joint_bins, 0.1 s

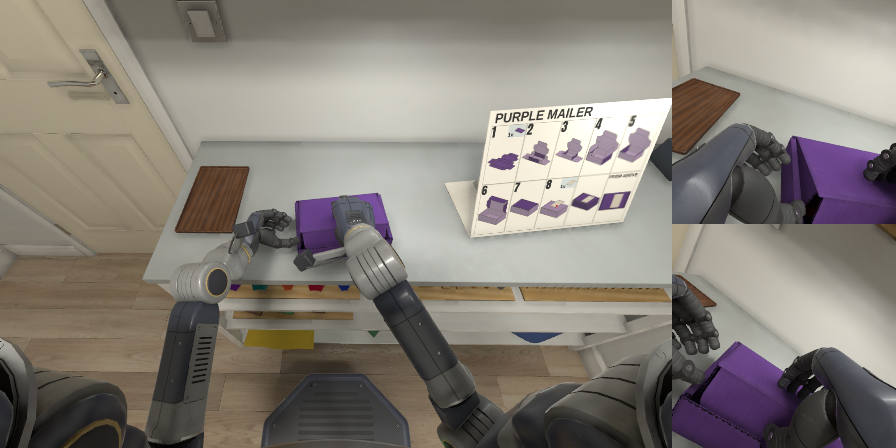R joints -24 4 -13 116 -25 -66 30, 456 -8 897, 35 10 -93, 92 12 36, 44, tips 15 18 124, 21 76 125, 4 78 126, -12 77 121, -28 78 109. L joints -10 -12 9 117 25 -49 40, 458 106 879, 34 -72 -61, -90 -43 0, 44, tips 16 -17 124, 21 -76 125, 4 -76 125, -12 -77 122, -28 -79 109. Torso joints 564. Base. Head 0 55. Camera 102 0 1414, 57 0 -82, 0 -100 0

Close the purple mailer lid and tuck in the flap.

128 133 128 128 134 115 125 103 128 128 128 128 128 128 128 128 128 128 128 128 128 128 128 128 128 128 128 128 128 128 118 128 128 128 128 128 128 128 128 128 128 128 128 128 128 128 128 128 128 128 128 128
